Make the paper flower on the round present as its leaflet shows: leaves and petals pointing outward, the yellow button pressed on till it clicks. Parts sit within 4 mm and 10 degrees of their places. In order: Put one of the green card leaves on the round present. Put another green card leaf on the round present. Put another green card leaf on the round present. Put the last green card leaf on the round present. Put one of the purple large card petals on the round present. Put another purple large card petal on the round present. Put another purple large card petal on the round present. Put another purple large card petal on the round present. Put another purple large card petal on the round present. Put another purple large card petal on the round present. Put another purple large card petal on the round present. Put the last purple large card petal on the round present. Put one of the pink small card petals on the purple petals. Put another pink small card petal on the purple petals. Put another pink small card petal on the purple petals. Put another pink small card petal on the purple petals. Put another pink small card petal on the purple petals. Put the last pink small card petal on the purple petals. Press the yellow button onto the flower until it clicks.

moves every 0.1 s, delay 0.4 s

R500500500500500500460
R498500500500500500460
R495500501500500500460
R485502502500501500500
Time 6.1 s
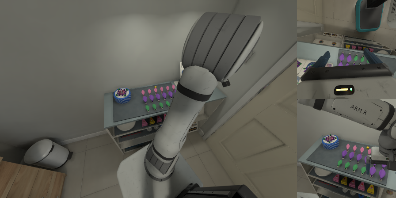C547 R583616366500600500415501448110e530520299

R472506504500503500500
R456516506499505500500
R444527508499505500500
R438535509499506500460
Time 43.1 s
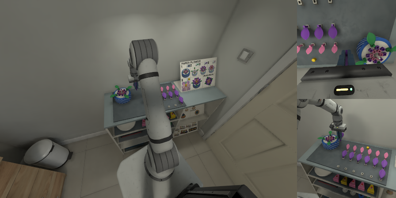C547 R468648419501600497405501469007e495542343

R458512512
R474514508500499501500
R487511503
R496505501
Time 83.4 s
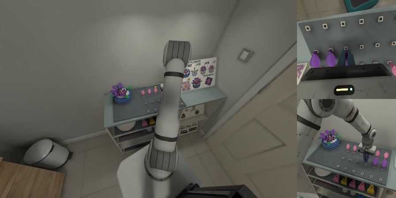C547 R537664412501600496403500477007e525543346

R436498504500544500500
R436500504501544500500
R436501504501544500500
R436500504501544500500
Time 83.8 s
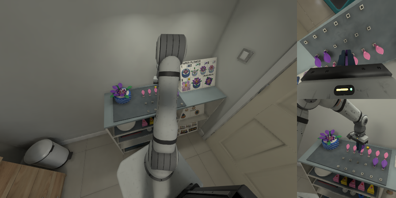C547 R519649413500600496402501521007e516537340

R436500504501544500500
R436500504501544500500
R437500504500544500500
R438500504500543500500
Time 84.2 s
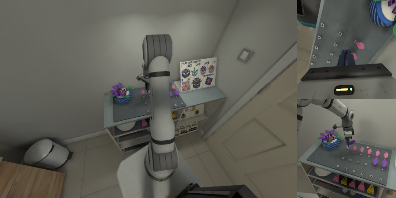C547 R492649415498600497433501575007e505538340

R441501504501541500500
R451504503501534500500
R465507502500526500500
R480509502500515500500
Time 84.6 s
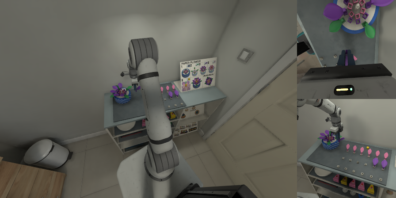C547 R465649416498600499490500600007e493541342

R491509501500507500500
R498507500
hold
hold
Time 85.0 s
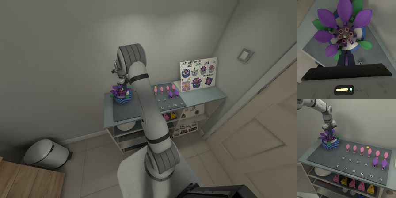C547 R445650417498600501539500592007e482547344

hold
hold
hold
R500501500
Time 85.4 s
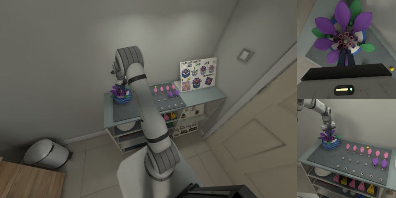C547 R442653417498600501544500590007e481549345

R500503500
R500505500
R500506499
R500506499
R500506500
R500506500
R500504500
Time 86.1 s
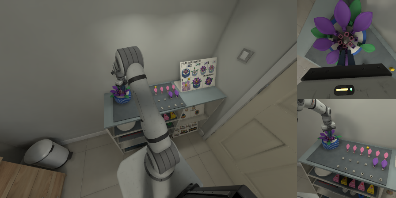C547 R442654417498600501544500590007e481549345

R500502500500500499514
R500501500500500499503
hold
hold
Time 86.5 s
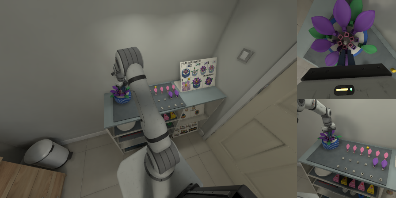C547 R442657417498600501544500590007e480550346

hold
hold
hold
hold
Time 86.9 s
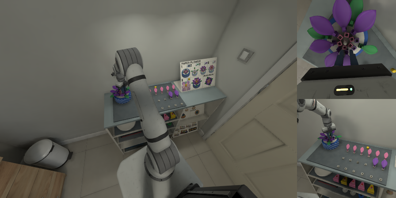C547 R442658417499600501544500590019e480551346

R500494500
R501488500500499500500
R505480500500497501500
R512476499500493501500
R525481499500485500500
R539491499500477500508
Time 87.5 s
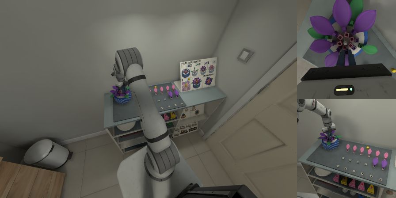C547 R442657417499600501544500590010e480551346

R553498499500470500500
R561499499500465501500
R565499497499462501500
R565499498500462501500
